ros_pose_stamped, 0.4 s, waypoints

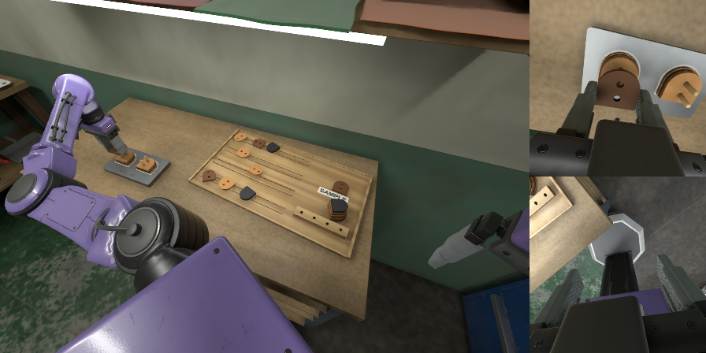R 326 -66 328, 0 0 -100, 0 -100 0, 94. L 54 810 82, 1 0 -100, 50 -87 0, 50. Base. Head 50 51. Camera 99 59 597, 41 48 -78, 77 -64 0
right_pose: {position: {x: 0.3260, y: -0.0656, z: 0.3280}, orientation: {x: 1.000, y: 0.000, z: 0.000, w: 0.000}}
right_gripper: {position: 0.0940}
left_pose: {position: {x: 0.0539, y: 0.8095, z: 0.0819}, orientation: {x: 0.966, y: 0.259, z: 0.004, w: 0.000}}
left_gripper: {position: 0.0500}
base: {forward: 0.0000, left: 0.0000, turn_left: 0.000}
head: {pan: 0.871, tilt: 0.888}

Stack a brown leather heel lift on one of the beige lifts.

right_pose: {position: {x: 0.3268, y: -0.0668, z: 0.3281}, orientation: {x: 1.000, y: 0.000, z: 0.000, w: 0.000}}
left_pose: {position: {x: 0.0555, y: 0.8082, z: 0.0799}, orientation: {x: 0.966, y: 0.258, z: 0.004, w: 0.000}}
left_gripper: {position: 0.0400}
base: {forward: 0.0000, left: 0.0000, turn_left: -0.001}
head: {pan: 0.858, tilt: 0.878}
